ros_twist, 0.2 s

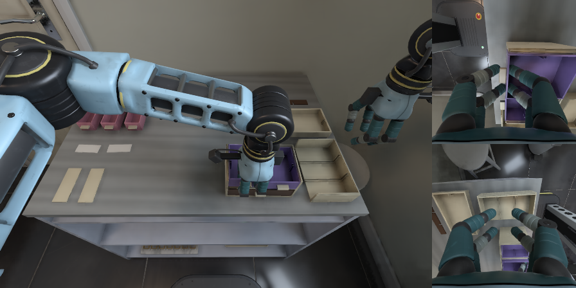R 435 -338 167, 0 1 -100, -100 4 1, 24, tips 19 -20 131, 19 20 131, -19 20 131, -19 -20 131. L 346 -79 94, 0 0 -100, 100 -1 0, 9, tips 19 12 130, 19 -13 131, -19 -2 129, -19 11 130. Base. Head 0 53. Camera 128 -2 533, 60 0 -80, 0 -100 0

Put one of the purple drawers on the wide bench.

right_twist: {linear: {x: 0.000, y: 0.000, z: 0.000}, angular: {x: 0.00, y: 0.00, z: 0.00}}
right_gripper: {position: 0.024}
right_thumb: {thumb_x: 0.000, thumb_y: 0.000, thumb_z: 0.000}
right_index: {index_x: 0.000, index_y: 0.000, index_z: 0.000}
right_middle: {middle_x: 0.000, middle_y: 0.000, middle_z: 0.000}
right_ring: {ring_x: 0.000, ring_y: 0.000, ring_z: 0.000}
left_twist: {linear: {x: -0.005, y: 0.000, z: 0.025}, angular: {x: 0.00, y: 0.00, z: 0.00}}
left_gripper: {position: 0.000}
left_thumb: {thumb_x: 0.000, thumb_y: 0.000, thumb_z: 0.000}
left_index: {index_x: 0.000, index_y: 0.000, index_z: 0.000}
left_middle: {middle_x: 0.000, middle_y: 0.000, middle_z: 0.000}
left_ring: {ring_x: 0.000, ring_y: 0.000, ring_z: 0.000}
cmd_vel: {linear: {x: 0.000, y: 0.000}, angular: {z: 0.00}}
head: {pan: 0.00, tilt: 0.00}
